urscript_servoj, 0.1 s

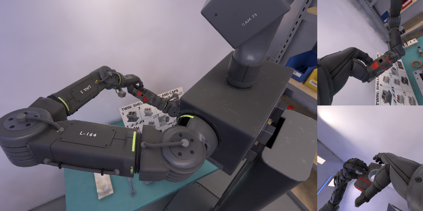R joints 16 31 -58 102 45 43 92, 432 -2 462, 0 77 63, 99 -10 13, 81, tips 12 -24 96, 18 102 96, 3 103 97, -11 104 94, -24 99 77. L joints 103 42 -109 112 -54 34 138, 439 8 477, 2 -22 -98, 2 98 -22, 15, tips 12 -25 104, 21 -51 105, 7 -52 105, -8 -36 47, -18 -35 43. Torso joints 944. Base. Camera -23 361 976, 48 -50 -72, -75 -66 -4
servoj([0.2796, 0.5465, -1.0137, 1.7851, 0.7773, 0.7501, 1.6068]) # right
rq_move(0) # right
set_thumb([0.012, -0.024, 0.096]) # right
set_index([0.018, 0.102, 0.096]) # right
set_middle([0.003, 0.103, 0.097]) # right
set_ring([-0.011, 0.104, 0.094]) # right
set_little([-0.024, 0.099, 0.077]) # right
servoj([1.7993, 0.7280, -1.8963, 1.9534, -0.9447, 0.5867, 2.4072]) # left
rq_move(209) # left
set_thumb([0.012, -0.025, 0.104]) # left
set_index([0.021, -0.051, 0.105]) # left
set_middle([0.007, -0.052, 0.105]) # left
set_ring([-0.008, -0.036, 0.047]) # left
set_little([-0.018, -0.035, 0.043]) # left
set_torso([0.944])
set_base([0.000, 0.000, 0.0000])

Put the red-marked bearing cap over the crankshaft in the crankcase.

servoj([0.2792, 0.5470, -1.0137, 1.7861, 0.7772, 0.7493, 1.6060]) # right
set_thumb([0.013, -0.025, 0.095]) # right
set_middle([0.004, 0.104, 0.096]) # right
set_ring([-0.011, 0.104, 0.093]) # right
set_little([-0.024, 0.100, 0.076]) # right
servoj([1.9072, 0.6381, -1.9618, 1.9278, -0.9887, 0.6555, 2.5325]) # left
rq_move(255) # left
set_thumb([0.019, -0.059, 0.087]) # left
set_index([0.018, -0.037, 0.099]) # left
set_middle([0.004, -0.034, 0.095]) # left
set_ring([-0.009, -0.036, 0.047]) # left
set_base([0.000, 0.000, 0.0003])
